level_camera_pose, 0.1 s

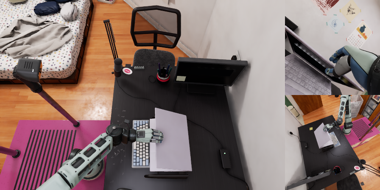R 42 905 244, 72 70 -2, 70 -72 -1, 26, tips 13 21 104, 17 59 105, 3 61 105, -10 61 102, -23 62 92. Camera 1196, -3 88 47, 100 4 0
R511726311572570498570428499026t500500500i500500500m500500500r500500500l500500500

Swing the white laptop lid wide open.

R511726311572569499569428499028t500498500i500502500m500498500r500501500
